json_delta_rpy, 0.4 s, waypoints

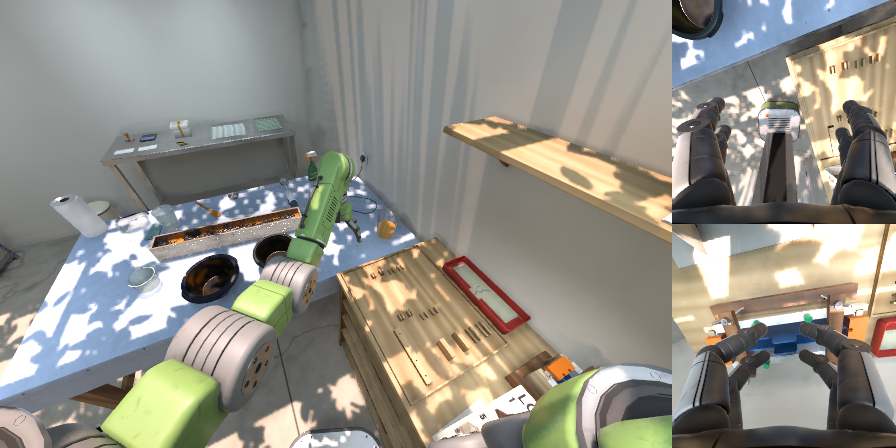R 116 -644 219, -1 -1 -100, 97 23 -1, 35, tips 19 -26 147, 18 25 146, -18 26 146, -18 -26 146. L 636 -36 305, 0 0 -100, 0 -100 0, 126, tips 18 74 147, 18 -74 147, -18 -74 147, -18 74 147. Base. Camera 117 -6 849, 73 -4 -68, -6 -100 0

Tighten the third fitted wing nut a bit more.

{"right": {"position": {"x": 10.3, "y": 9.5, "z": -0.9}, "rotation": {"roll": 0.5, "pitch": 0.0, "yaw": 0.0}, "grip": 0.32, "thumb": {"thumb_x": -1.0, "thumb_y": -4.5, "thumb_z": 0.0}, "index": {"index_x": 0.0, "index_y": 5.0, "index_z": 0.0}, "middle": {"middle_x": 0.0, "middle_y": 4.5, "middle_z": 0.0}, "ring": {"ring_x": 0.0, "ring_y": -4.5, "ring_z": 0.0}}, "left": {"position": {"x": -0.4, "y": -1.6, "z": 0.1}, "rotation": {"roll": 0.0, "pitch": -0.1, "yaw": 0.0}}}
